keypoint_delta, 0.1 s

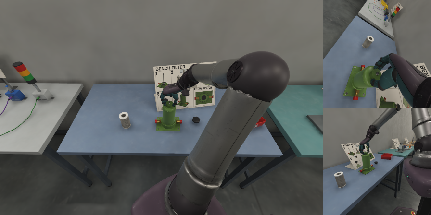R 42 551 545, 0 100 0, -96 0 29, 32, tips 15 22 125, 23 68 126, 6 69 126, -10 40 66, -21 39 60. Base. Camera 742, 0 73 68, 100 0 0

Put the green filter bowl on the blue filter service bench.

R500500500485500505515500496t500509498i500495499m500495498l500500499 B500500500
